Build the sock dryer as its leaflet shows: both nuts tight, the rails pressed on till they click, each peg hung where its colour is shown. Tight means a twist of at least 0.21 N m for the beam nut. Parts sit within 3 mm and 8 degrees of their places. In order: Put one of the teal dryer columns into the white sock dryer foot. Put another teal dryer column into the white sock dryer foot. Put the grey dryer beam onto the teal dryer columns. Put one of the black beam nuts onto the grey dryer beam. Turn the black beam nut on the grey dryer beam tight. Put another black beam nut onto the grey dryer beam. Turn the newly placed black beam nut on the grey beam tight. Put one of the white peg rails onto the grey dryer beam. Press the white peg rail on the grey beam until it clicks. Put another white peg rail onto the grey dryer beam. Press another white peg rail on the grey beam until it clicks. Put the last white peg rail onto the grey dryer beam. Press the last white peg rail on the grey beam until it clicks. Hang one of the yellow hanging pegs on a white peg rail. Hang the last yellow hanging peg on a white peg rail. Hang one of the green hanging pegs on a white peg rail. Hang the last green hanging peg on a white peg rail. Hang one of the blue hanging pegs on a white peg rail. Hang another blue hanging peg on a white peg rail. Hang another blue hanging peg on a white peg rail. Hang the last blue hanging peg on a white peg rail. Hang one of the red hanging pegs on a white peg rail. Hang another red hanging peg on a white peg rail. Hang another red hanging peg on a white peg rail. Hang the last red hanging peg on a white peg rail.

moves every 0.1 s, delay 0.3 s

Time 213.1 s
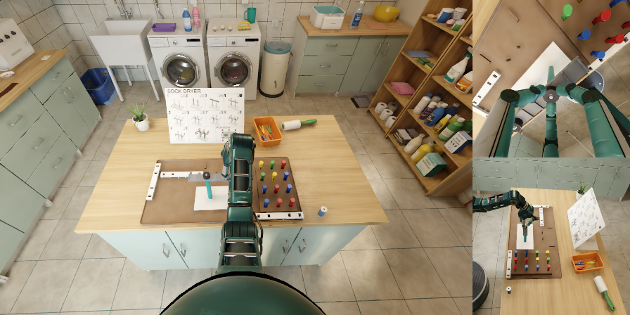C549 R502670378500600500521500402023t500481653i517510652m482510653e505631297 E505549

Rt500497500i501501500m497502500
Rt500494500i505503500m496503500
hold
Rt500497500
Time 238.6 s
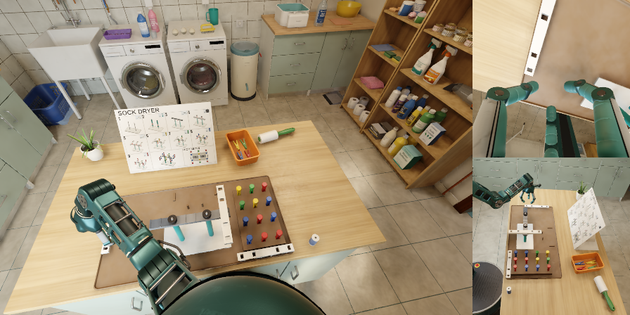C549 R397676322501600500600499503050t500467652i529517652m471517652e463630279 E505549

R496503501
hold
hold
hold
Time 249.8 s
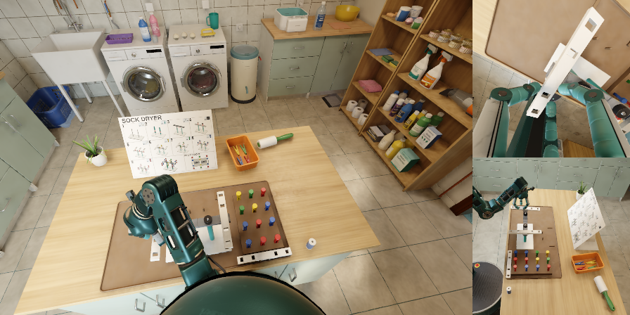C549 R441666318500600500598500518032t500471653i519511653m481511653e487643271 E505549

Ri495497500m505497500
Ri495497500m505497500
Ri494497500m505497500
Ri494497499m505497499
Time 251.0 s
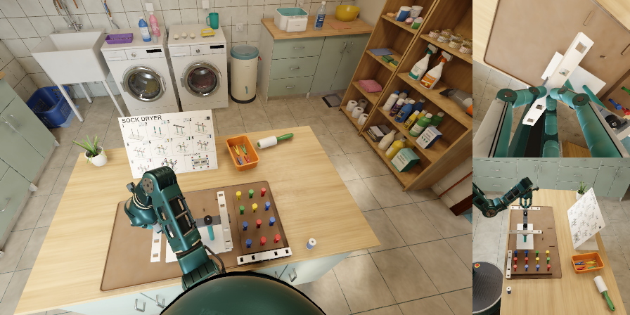C549 R439667324500600500598500518006t500481651i506504653m493504653e485641276 E505549

Rt500505500
Rt500504500i505503499m496503499
Rt500497500i509505498m491505498
Rt500490500i514508499m486508499
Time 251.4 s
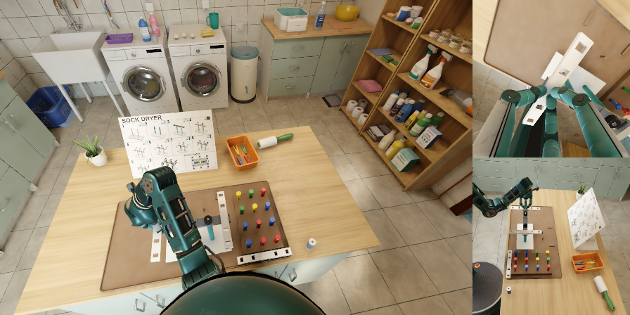C549 R439667324500600500598500518004t500484653i507504654m493504654e485641276 E505549

Rt500485500i516509500m484509500
Rt500486500i515508500m485508500
hold
Ri505503500
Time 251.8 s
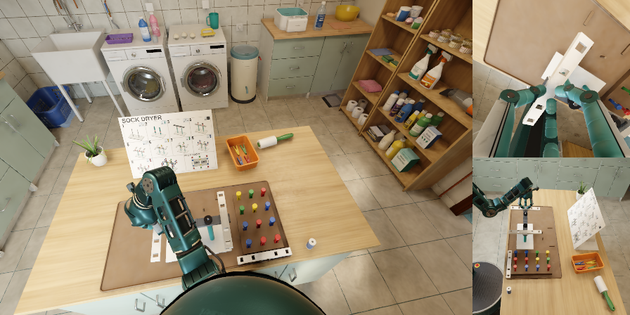C549 R439667324500600500598500518028t500476653i519511652m481511653e485641276 E505549

hold
hold
R503502500
R505504500
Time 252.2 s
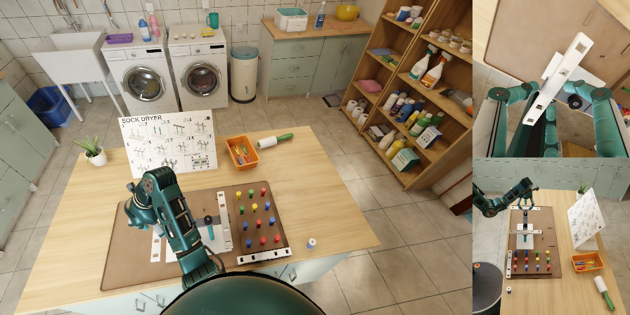C549 R439667324500600500598500518048t500468653i528516652m472516652e485641276 E505549

R505506500
R504507501
R503506501
hold
R501500500
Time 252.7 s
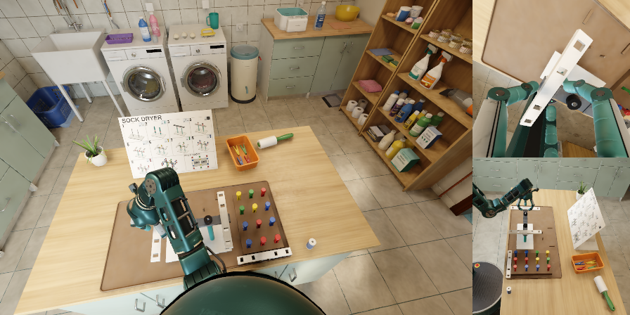C549 R440669324500600500598500518048t500467653i528516652m472516652e486642275 E505549

R503500500
R504500500
R504500500
R503500500
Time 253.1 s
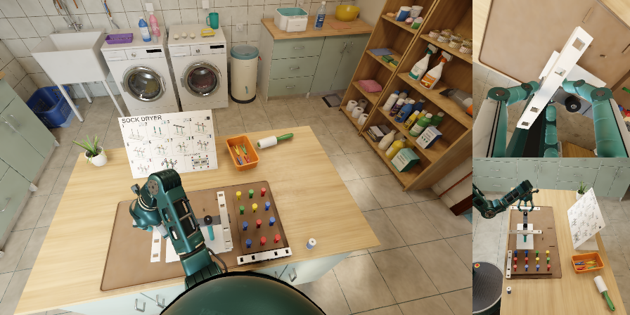C549 R441670324500600500598500518048t500467653i528516652m472516652e487642275 E505549

hold
hold
hold
R500497501
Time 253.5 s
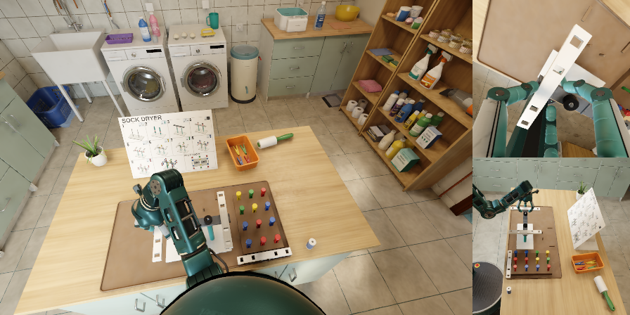C549 R443670324500600500598500518049t500467653i528516652m472516652e487642275 E505549

R500494501
R500491500
R498490500t500503500i498499500m502499500
R496493500t500506500i496498500m504498500
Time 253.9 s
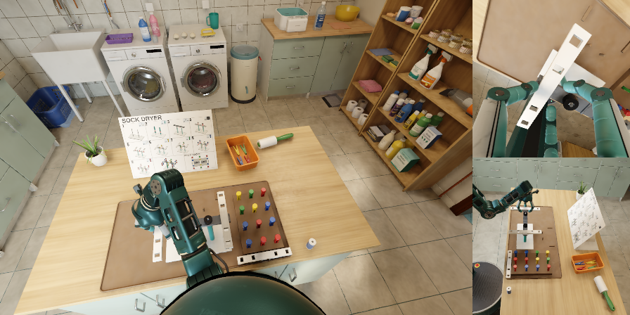C549 R443669324500600500598500518049t500467653i528516652m472516652e487642275 E505549

R494497499
R494500499t500505500i496498500m504498500
R495501500t500505500i496498500m504498500
R497501500t500505500i496498500m504498500
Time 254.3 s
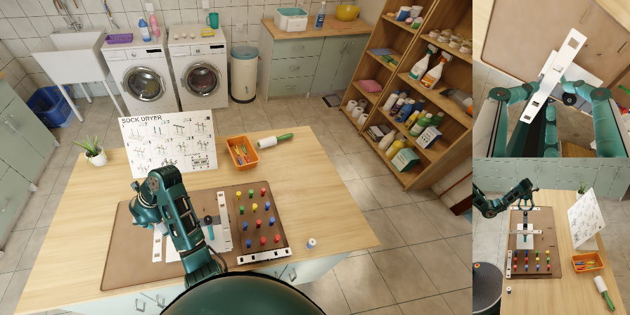C549 R442666324500600500598500518045t500470653i527515652m473516652e486641277 E505549

Rt500505500i496498500m504498500
Rt500505500i496498500m504498500
Rt500505500i496498500m504498500
Rt500505500i496498500m504498500
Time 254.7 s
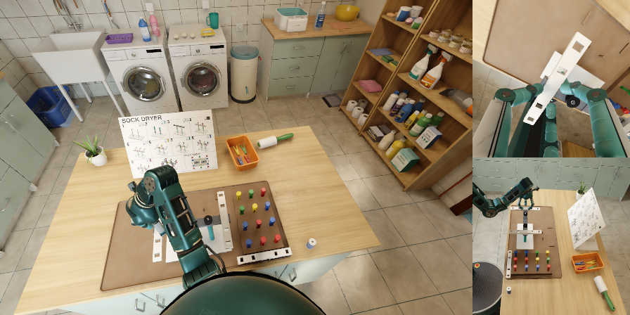C549 R440666324500600500598500518033t500477653i522513652m478513652e485641277 E505549

Rt500505500i496498500m504498500
Rt500505500i496498500m504498500
Rt500505500i496497500m504498500
Rt500505500i496497500m504497500
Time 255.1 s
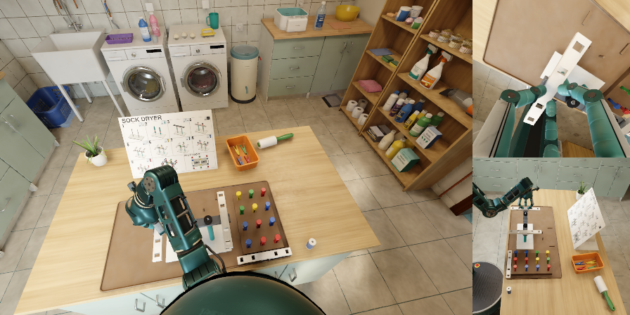C549 R440666324500600500598500518022t500483653i518510652m482510652e485641277 E505549

Rt500505500i496497500m504497500
Rt500506500i495497500m505497500
Rt500505500i495497500m505497500
R499501499i495497500m505497500
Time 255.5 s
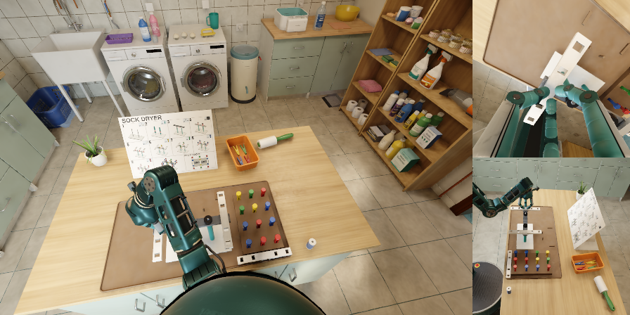C549 R440666324500600500598500518011t500489653i513508653m486508653e485641277 E505549

R499502499i495497499m505497499
R499504499t500504498i496498498m504498498
R500505500t500511494i487493492m513493492
R500505500t500520488i477487483m523487483
